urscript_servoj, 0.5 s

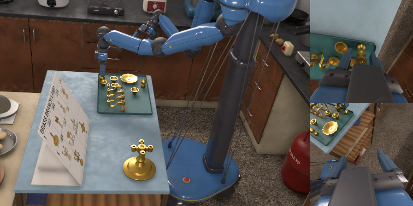R joints 50 0 117 52 -109 -71, 417 -363 101, 55 50 -67, 67 -74 0, 94. L joints -28 50 43 0 -94 27, 630 -75 62, 0 0 -100, -1 -100 0, 55. Torso joints 680. Base. Camera 640 1757 1126, -15 -81 -56, -99 10 12
servoj([0.8801, -0.0068, 2.0414, 0.9071, -1.9037, -1.2420]) # right
rq_move(0) # right
servoj([-0.4842, 0.8792, 0.7589, 0.0039, -1.6409, 0.4760]) # left
rq_move(106) # left
set_torso([0.680])
set_base([0.000, 0.000, 0.0000])

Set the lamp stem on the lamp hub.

servoj([-0.4857, 0.8816, 0.7282, 0.0037, -1.6124, 0.4773]) # left
rq_move(149) # left
set_base([0.000, 0.000, 0.0001])
